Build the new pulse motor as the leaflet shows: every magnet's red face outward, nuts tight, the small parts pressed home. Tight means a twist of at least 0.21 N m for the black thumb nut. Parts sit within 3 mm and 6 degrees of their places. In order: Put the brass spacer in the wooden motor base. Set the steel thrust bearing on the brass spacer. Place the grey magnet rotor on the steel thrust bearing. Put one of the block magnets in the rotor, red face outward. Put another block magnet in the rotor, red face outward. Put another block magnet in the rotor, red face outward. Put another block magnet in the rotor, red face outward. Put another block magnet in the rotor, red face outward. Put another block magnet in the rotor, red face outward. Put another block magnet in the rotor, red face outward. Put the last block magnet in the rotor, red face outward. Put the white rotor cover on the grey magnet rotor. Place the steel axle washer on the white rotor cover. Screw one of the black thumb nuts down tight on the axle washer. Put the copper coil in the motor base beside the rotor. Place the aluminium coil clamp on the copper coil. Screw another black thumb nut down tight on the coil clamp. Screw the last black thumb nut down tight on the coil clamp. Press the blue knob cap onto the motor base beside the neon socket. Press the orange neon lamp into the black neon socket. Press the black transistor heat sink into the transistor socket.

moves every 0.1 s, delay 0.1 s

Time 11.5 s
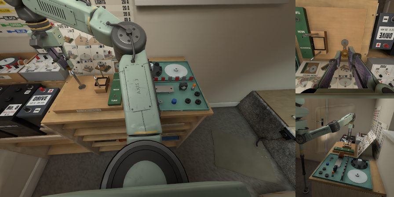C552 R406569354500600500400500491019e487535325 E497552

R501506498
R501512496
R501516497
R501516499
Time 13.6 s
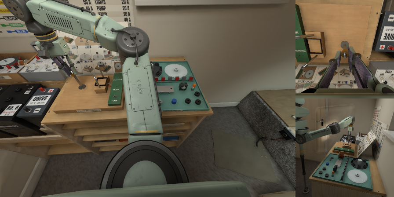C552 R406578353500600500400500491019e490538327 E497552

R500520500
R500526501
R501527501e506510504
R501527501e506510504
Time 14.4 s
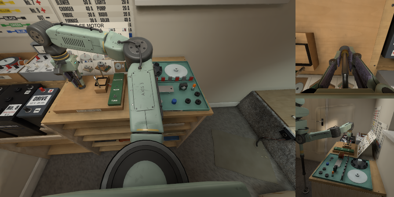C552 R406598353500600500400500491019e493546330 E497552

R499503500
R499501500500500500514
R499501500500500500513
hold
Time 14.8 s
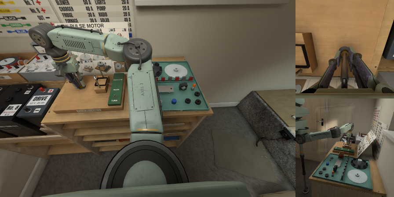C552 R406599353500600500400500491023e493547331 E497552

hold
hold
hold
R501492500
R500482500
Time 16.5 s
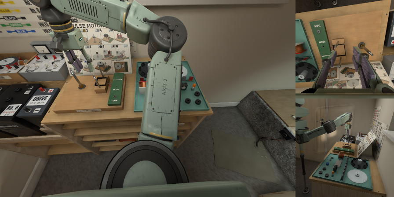C552 R433568347500600501400499509046e517531323 E497552

R564515485499512500500e562507478
R559519487498511499500e555510476
R559523486498512499500e554513472
R558524485499512499500e552516469
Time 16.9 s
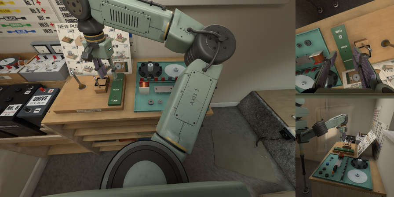C552 R460574341499600501403499526046e544534313 E497552

R556525486499512499500e549517466
R556528487499512500500e546520462
R554531488499511500500e542523461
R550531488500510499500e536522461
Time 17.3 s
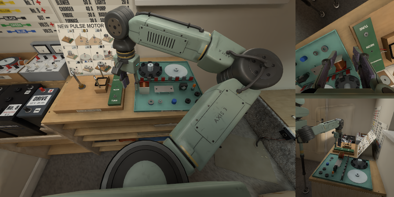C552 R485586335499600500410499543046e566542298 E497552

R539527490500509499500e526518468
R528521493499507499500e518513476
R518514496499504499500
R511509497500502500500
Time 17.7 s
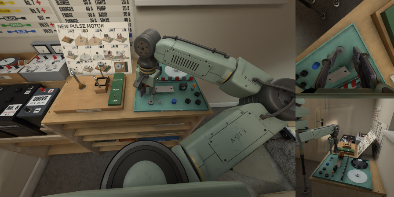C552 R502597331500600500416500554046e578550284 E497552

R507505499500502500500
R504503499
R502502499
hold
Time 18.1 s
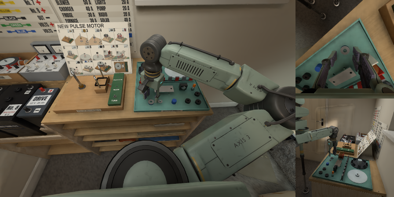C552 R506600330500600500418500557046e580552280 E497552

hold
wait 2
R499506502500498500500
R499513503500496500500
R499517503
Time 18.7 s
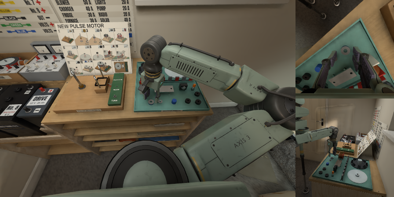C552 R506601330500600500417500556046e580553281 E497552

R499516502500498500500
R500509501
R500503500
hold
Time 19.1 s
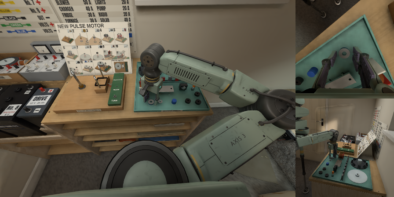C552 R505607331500600500415500553046e581556282 E497552

R500500500500500500474
hold
hold
hold
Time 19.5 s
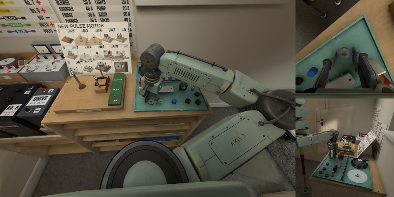C552 R505607331500600500415500553040e581556282 E497552

hold
hold
hold
hold
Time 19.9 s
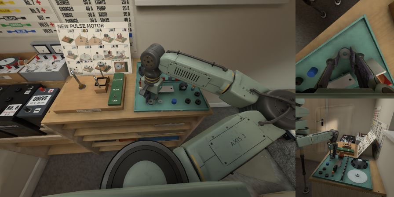C552 R505607331500600500415500553029e581556282 E497552

hold
hold
R499493500
R497484500
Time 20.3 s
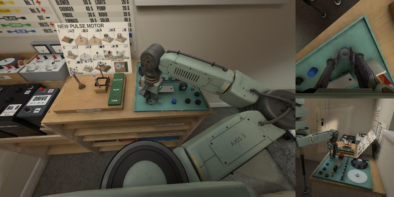C552 R505607331500600500415500553029e581556282 E497552

R491472501e493482506
R482463504e486475514
R467465507e476473527
R453470510e467473537
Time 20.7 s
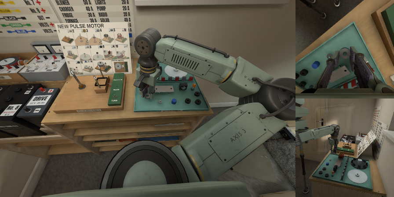C552 R499594332500600500415500553029e577549285 E497552

R446475512e461474540
R443477512e457476538
R442476513e453479536
R443475515e451493539
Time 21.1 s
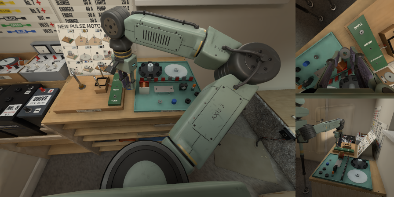C552 R476583337501600499415501553029e561538302 E497552

R444476516e449497536
R445479515
R442481514
R442486513
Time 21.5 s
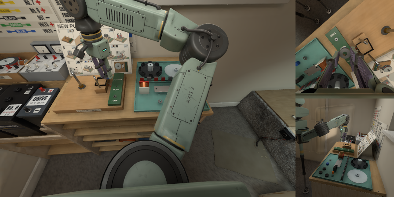C552 R451572343500600499415501553029e537533317 E497552

R443493514e445493514
R444498515e446496510
R444499514
R447500512
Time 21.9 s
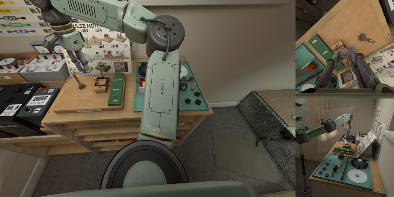C552 R426569349501600499415501553029e512530323 E497552

R456501510
R470502507
R482503505
R489504504
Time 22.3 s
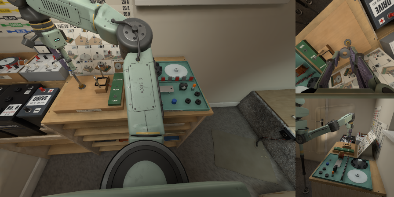C552 R409569352500600499415501553029e492532325 E497552

R493504503e494499499
R496502501
R498500500
hold
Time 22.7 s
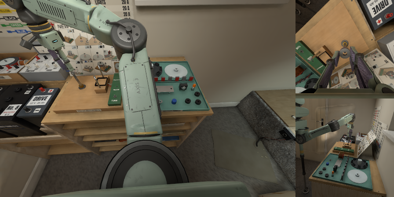C552 R406570353500600500415500553029e488533325 E497552

hold
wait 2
R502506501
R503512502
R502514502
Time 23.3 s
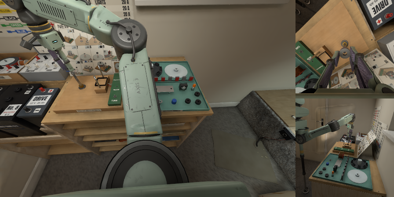C552 R406572353500600500415500553029e488533325 E497552

R501514500
R501512500
R501509501
hold
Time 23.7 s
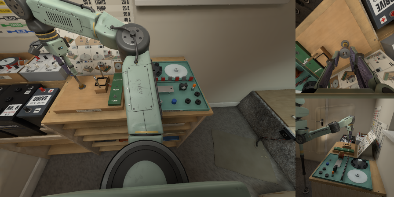C552 R406577354500600500415500553029e490536326 E497552

R501502501
hold
hold
R501506501
R500514501
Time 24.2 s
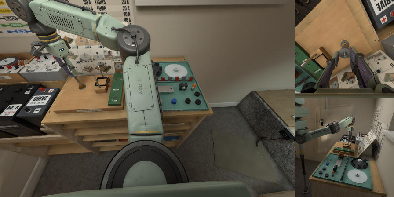C552 R406579354499600500415500553029e491537327 E497552

R500522501e503506503
R499527500
R499528500
R499525500
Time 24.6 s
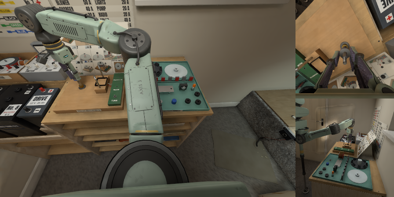C552 R406588354500600500415500553029e492540328 E497552

R500519500
R500512499
hold
R500501500500500500514
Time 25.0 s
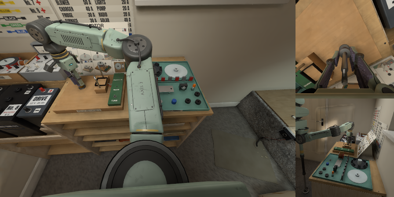C552 R406596354500600500415500553029e493544330 E497552

R500499500500500500513
hold
R500500500
hold
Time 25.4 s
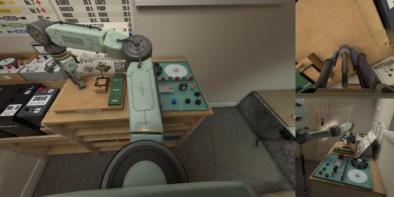C552 R406596354500600500415500553041e493544330 E497552

hold
hold
hold
R500493501
R500484502
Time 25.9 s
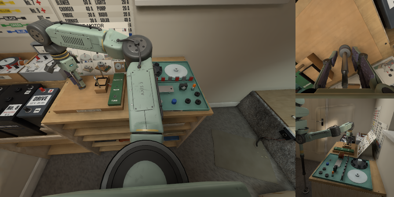C552 R406596354500600500415500553042e493544330 E497552

R501470501e497483493
R501458499
R500449499
R502448501500500500510
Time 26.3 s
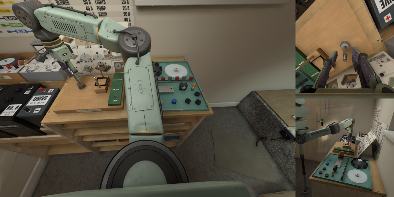C552 R406581354500600500415500553042e491538327 E497552

R511461506
R523480510500498500500e514489496
R538497517500497500500e530496501
R549507523500497499500e541503503
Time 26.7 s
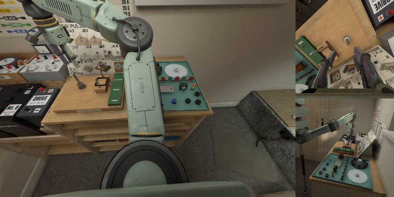C552 R413567357500600500414500551052e492532324 E497552

R554508527500496499500e542505502
R555504528500496500500e539505500
R556503527500496500500e538506498
R557506527500496499500e537507496
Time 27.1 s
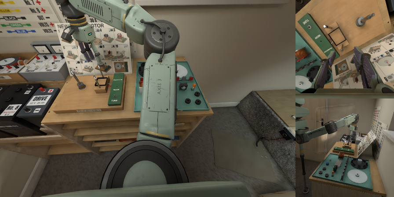C552 R437570369499600500411499546052e510533325 E497552

R556511526500496499500e535509496
R557513526500496500500e534510495
R557516525500496500500e532512495
R557519526500497499500e529513495
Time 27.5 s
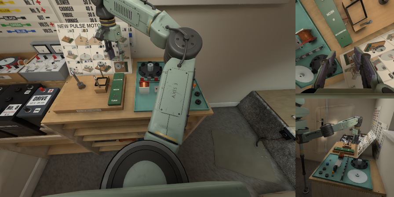C552 R462574380499600500409499541052e526537323 E497552

R554521526500496499500e524513496
R553521526500496500500e521514496
R551520524500496500500e518513496
R548517521500497499500e514511497
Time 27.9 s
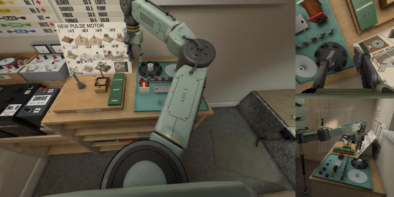C552 R486583391499600500406500535052e537543321 E497552

R540512518501497499500e510508498
R532509516e506506499
R521506512
R513505508500499500500
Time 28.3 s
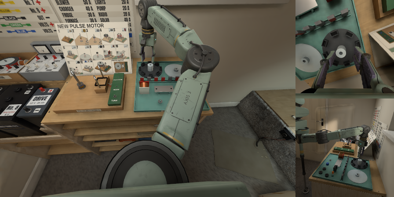C552 R502589399500600500405500532052e542548320 E497552

R508504505
R506503503
hold
hold
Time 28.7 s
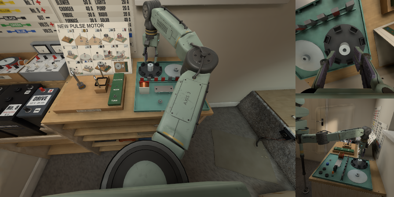C552 R506590401500600500405500531052e542549321 E497552

hold
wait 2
R500504500
R500510500
R500516500
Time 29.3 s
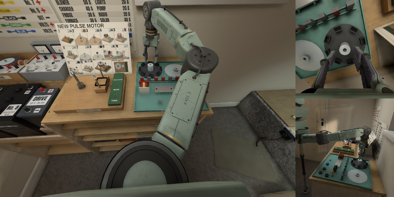C552 R506591401500600500405500531052e542549321 E497552

R499520500
R500521500
R500520500e504506499
R501515500
